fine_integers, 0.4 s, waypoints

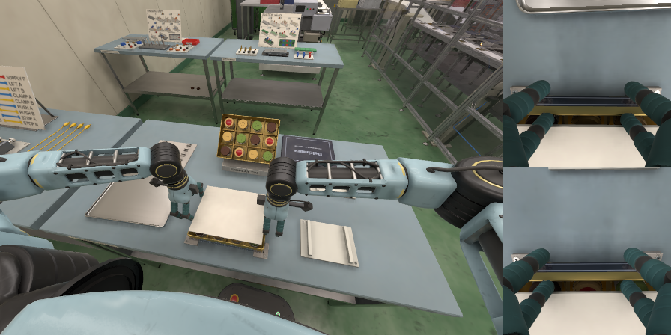R 355 11 914, 0 -1 -100, -100 -8 0, 70, tips 19 -43 131, 19 43 131, -19 43 131, -19 -43 131. L 333 286 913, 0 0 -100, 100 8 0, 70, tips 18 43 131, 19 -43 131, -19 -43 131, -19 43 131. Base. Head 15 50. Camera 128 21 1427, 62 16 -77, 26 -97 0
35470,1089,91380,23068,-21247,79,6969,1857,-4320,13119,1857,4269,13107,-1857,4293,13111,-1857,-4309,13115,33338,28552,91264,-21301,-23082,-21,6966,1823,4306,13109,1857,-4280,13111,-1857,-4257,13051,-1857,4349,13094,0,0,0,2594,8718

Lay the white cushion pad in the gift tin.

35563,269,91142,23128,-21234,54,6929,1856,-4307,13042,1857,4263,13060,-1857,4369,13108,-1857,-4369,13110,33205,29281,91000,-21329,-23092,-16,7050,1839,4381,13042,1857,-4377,13058,-1857,-4347,13147,-1857,4356,13102,-9,19,1,2591,8718
